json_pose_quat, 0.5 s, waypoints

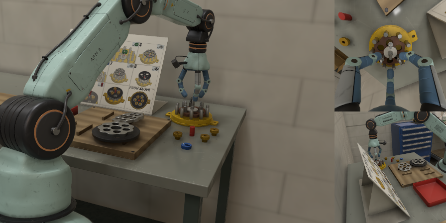R 482 -365 93, 0 0 -100, 100 8 0, 46, tips 0 -31 146, 27 16 147, -27 16 147. Base. Camera -703 -244 409, 95 -3 -31, -1 -100 6
{"arm": {"position": [0.482, -0.365, 0.093], "rotation": [0.001, 0.678, 0.735, 0.001], "gripper": 0.046, "thumb": [0.000, -0.031, 0.146], "index": [0.027, 0.016, 0.147], "middle": [-0.027, 0.016, 0.147]}, "base": [0.000, 0.000, 0.000]}

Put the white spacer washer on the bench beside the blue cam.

{"arm": {"position": [0.482, -0.366, 0.046], "gripper": 0.040, "thumb": [0.000, -0.026, 0.146], "index": [0.023, 0.013, 0.147], "middle": [-0.023, 0.013, 0.147]}}
